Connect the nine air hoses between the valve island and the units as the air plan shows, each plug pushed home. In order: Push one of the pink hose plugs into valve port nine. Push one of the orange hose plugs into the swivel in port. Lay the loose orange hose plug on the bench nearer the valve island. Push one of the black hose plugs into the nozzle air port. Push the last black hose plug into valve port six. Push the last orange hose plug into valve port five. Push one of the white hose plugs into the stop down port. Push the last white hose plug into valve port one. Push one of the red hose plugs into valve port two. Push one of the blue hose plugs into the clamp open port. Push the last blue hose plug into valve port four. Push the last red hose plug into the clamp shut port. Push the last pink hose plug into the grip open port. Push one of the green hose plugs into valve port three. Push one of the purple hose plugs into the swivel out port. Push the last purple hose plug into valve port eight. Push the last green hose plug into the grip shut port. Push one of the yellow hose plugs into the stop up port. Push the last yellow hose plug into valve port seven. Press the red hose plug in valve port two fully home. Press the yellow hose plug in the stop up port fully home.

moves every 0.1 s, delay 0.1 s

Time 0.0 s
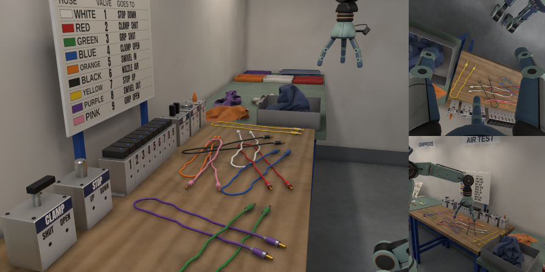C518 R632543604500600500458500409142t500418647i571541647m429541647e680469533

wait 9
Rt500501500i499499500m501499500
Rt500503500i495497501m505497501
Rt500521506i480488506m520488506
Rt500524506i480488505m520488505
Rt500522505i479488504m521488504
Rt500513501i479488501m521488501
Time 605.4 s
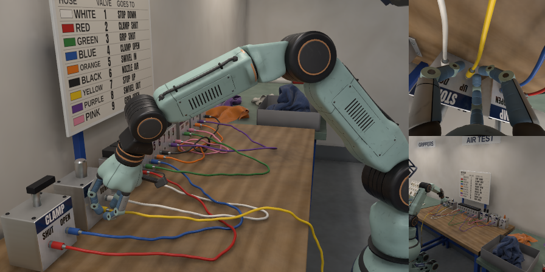C518 R444604430457589515466500406021t500466647i510506646m491505647e552522438

hold
hold
hold
R504501497499497497500
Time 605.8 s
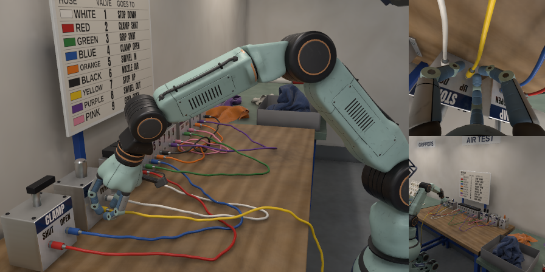C518 R444604430457589515466500406021t500466647i510506646m491505647e552522438

R508501495499494496500
R506501497499496497500
hold
hold
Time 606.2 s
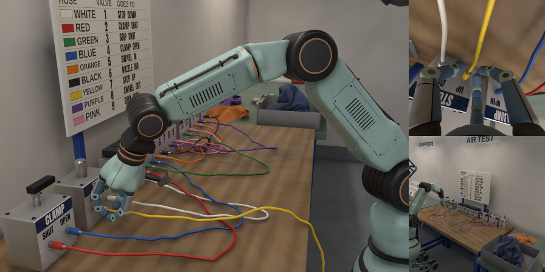C518 R446604428460591512471500404021t500466647i510506646m491505647e552521439

hold
hold
hold
Rt500505500i496498501m505497500
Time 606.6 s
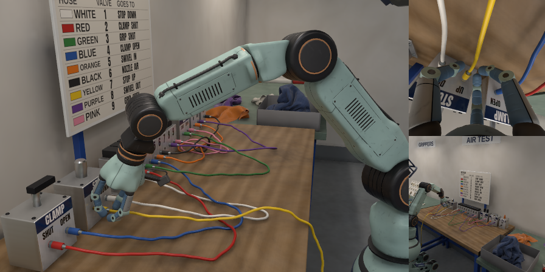C518 R446604428460591512471500404021t500466647i510506646m491505647e552521439

hold
R501500501t500505500i496497500
R501500502t500505500i495497499
R501500503t500505500
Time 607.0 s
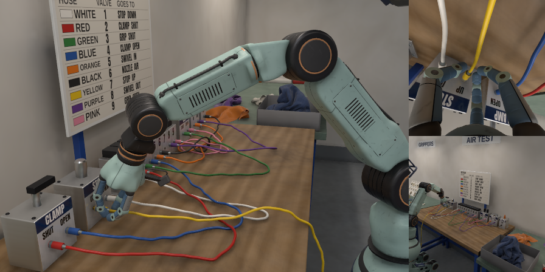C518 R447604429460591512471500404012t500472647i508504648m494503648e552521439

R501500503t500505500
R501500503t500505500
R501500502t500505500
R501500501501500500500t500505500
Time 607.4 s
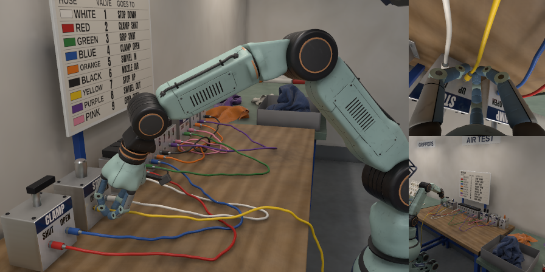C518 R447604430460591512471499404008t500478647i507503648m494503648e553521439

R500500501t500505500
Rt500505500
Rt500506500i493497499m506497499
Rt500506500
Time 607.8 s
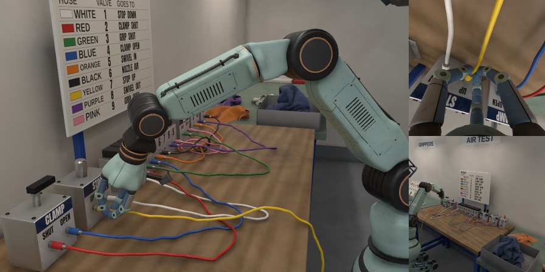C518 R447604430460591513471500404004t500483647i507503648m494504648e553521439

Rt500507499
Rt500509496i488494493m511493493
Rt500521488i473485479m526484479
Rt500531480i462478463m537478463
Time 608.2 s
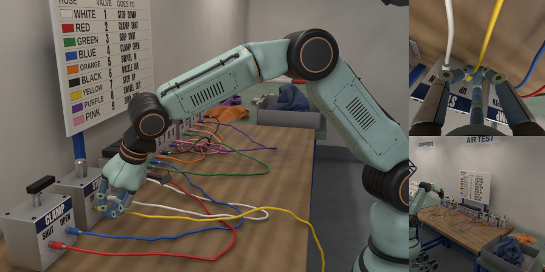C518 R447604430460591513471500404002t500485648i506502649m495503649e553521439

Rt500534477i459477457m540476457
Rt500533477
hold
R495500501
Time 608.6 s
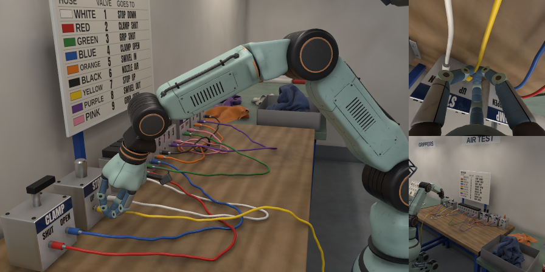C518 R447604430460591513471500404000t500486647i506502649m496502648e553521439

R489501503m539478458
R484500505
R481500507m538478459
R482501507
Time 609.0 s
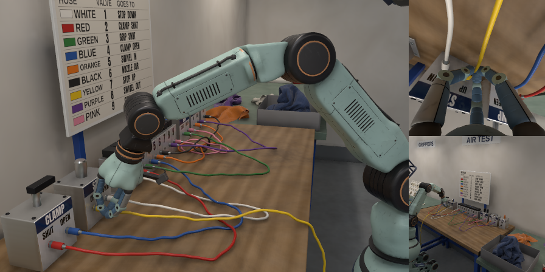C518 R445604430461591512471500404000t500486647i506502649m498502647e551522439

R481502507m537478460
R481502507
Rm535478462
R488503506
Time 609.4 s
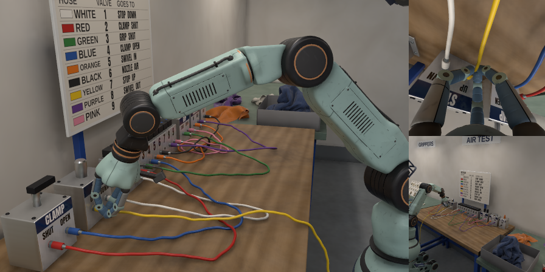C518 R444603430462591512471501404000t500486647i508502650m500502646e549524439

R495503503
R497502503
R496502503
hold
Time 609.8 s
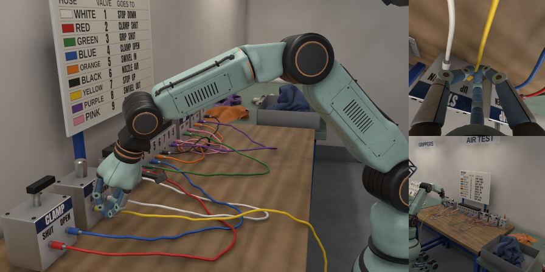C518 R445604431460591512471500404000t500487647i508502650m500502646e551523439

hold
hold
Rt500529481i459479460m533480465
Rt500497497i489496492m503497495
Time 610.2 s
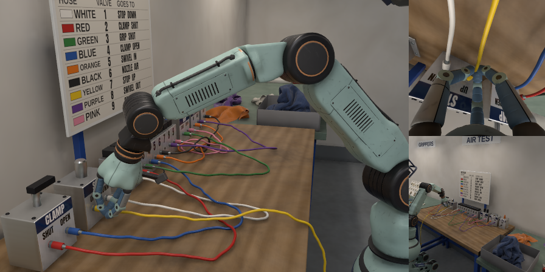C518 R445604431460591512471500404000t500487647i508502650m500502646e551522439

Rt500486499i506506500m491504501
Rt500485500m492503501
Rt500484501i500504498
Rm485501504
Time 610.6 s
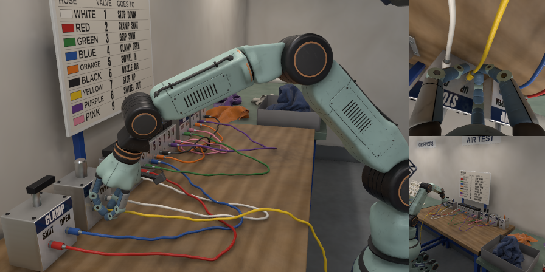C518 R444604431460591512471500404016t500471646i513507649m500505644e550523439

Rm481499505
R498500501m477497505
Rm474497506
Rm483495503
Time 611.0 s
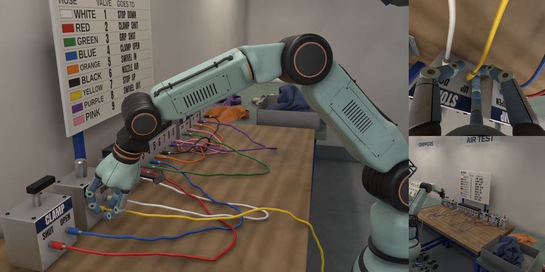C518 R443604431460591512471500404028t500466646i511506647m481505649e550523439

Rm497495501
hold
Rm500495500
hold
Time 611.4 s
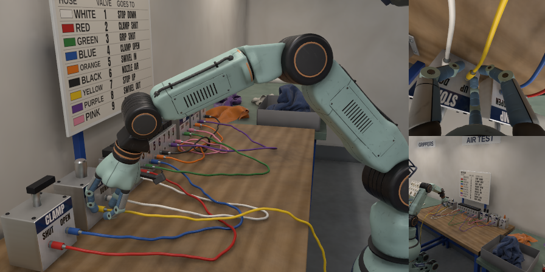C518 R443604431460591512471500404029t500466646i511506647m480505650e550523439

hold
hold
hold
hold
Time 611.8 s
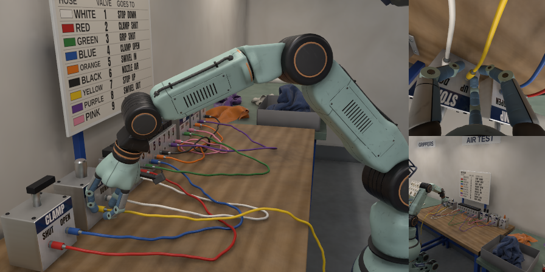C518 R443604431459591512471500404028t500466646i511506647m480505650e550523439

hold
hold
hold
hold
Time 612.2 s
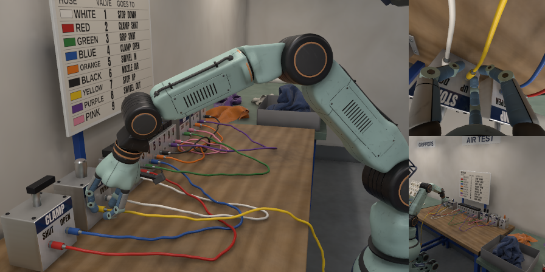C518 R443604431459591512471500404028t500466646i511506647m480505650e550523439

hold
hold
hold
R503494501
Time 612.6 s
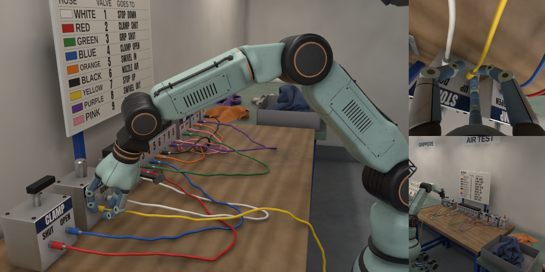C518 R443604431459591512471500404028t500466646i511506647m480505650e550523439

R509485500m498495500
R524476498499499498500m498495500
R537472496499498497500
R547474496499498495500
